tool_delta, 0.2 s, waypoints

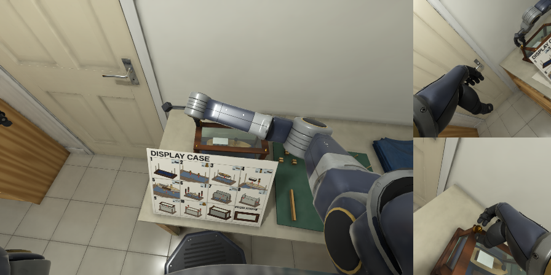R -33 590 475, 1 100 0, 4 0 100, 25, tips 15 27 124, 24 67 126, 6 67 125, -9 40 66, -22 39 59. L -457 317 209, 8 98 19, -36 21 -91, 66, tips 15 -6 125, 21 -87 125, 4 -87 125, -12 -88 122, -27 -89 109. Base. Head -9 56. Camera 1576, 0 83 55, 100 0 0

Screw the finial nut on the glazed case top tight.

R500500500500500450501t500500500i500499500m500500500r500500500l500500500 L500500500500500500500t500500500i500500500m500500500r500500500l500499500 B500500500
